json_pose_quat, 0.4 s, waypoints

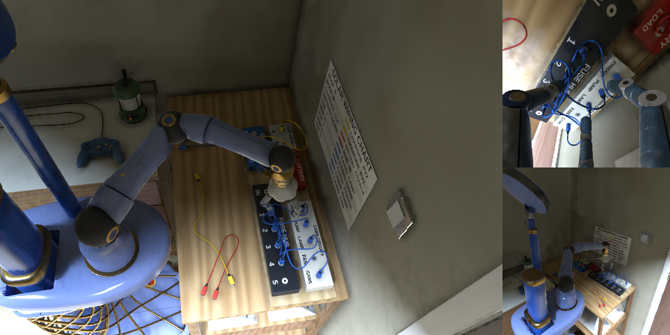R 596 72 949, 12 -2 -99, 98 13 12, 66, tips 0 -41 146, 35 20 147, -37 21 146. Base. Camera 350 -536 2098, 12 55 -83, 99 -15 4
{"arm": {"position": [0.596, 0.072, 0.949], "rotation": [0.054, 0.659, 0.750, 0.031], "gripper": 0.066, "thumb": [0.000, -0.041, 0.146], "index": [0.035, 0.020, 0.147], "middle": [-0.037, 0.021, 0.146]}, "base": [0.000, 0.000, 0.000]}

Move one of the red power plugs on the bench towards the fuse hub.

{"arm": {"position": [0.498, 0.011, 0.939], "rotation": [0.053, 0.491, 0.863, -0.104], "index": [0.036, 0.020, 0.147], "middle": [-0.035, 0.021, 0.146]}}
